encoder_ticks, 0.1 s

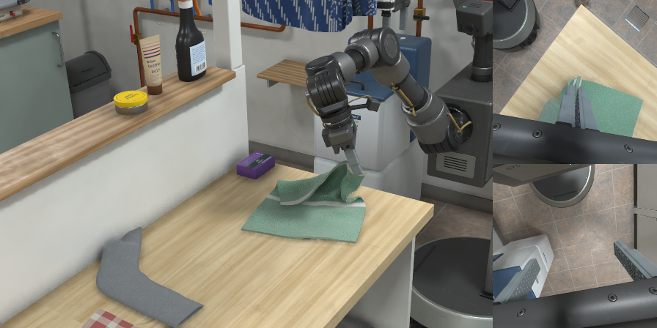R joints 159 -6 -121 67 66 106 -57, 313 50 207, 0 0 -100, 0 100 0, 110. L joints 160 29 93 68 -32 91 84, 85 742 95, -31 -15 -94, -42 91 0, 3. Torso joints 369. Camera -604 2133 879, 52 -73 -44, -82 -57 -4
3856,1982,669,2812,2802,3259,1400,110,3870,2382,3106,2824,1680,3084,2998,3,369

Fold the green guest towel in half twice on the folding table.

3857,1983,668,2813,2803,3258,1401,110,3868,2428,3081,2757,1707,3099,2981,0,369
